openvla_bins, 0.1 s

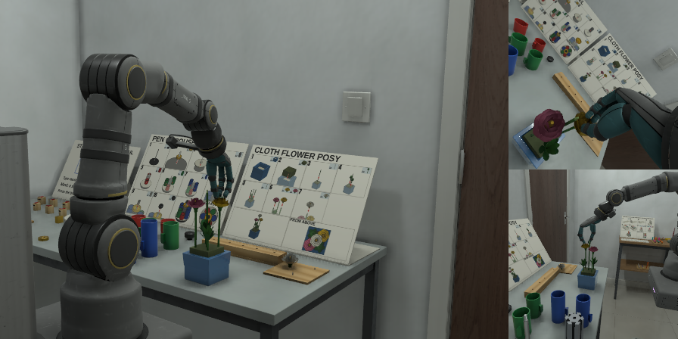R -83 55 1378, -2 99 17, 46 -14 88, 12, tips 13 28 104, 17 51 105, 3 53 106. Base. Camera 491, 2 -99 -16

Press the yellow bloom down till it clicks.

128 125 127 128 128 128 37 128 128 128 128 128 128 128 128 128 128 128 128
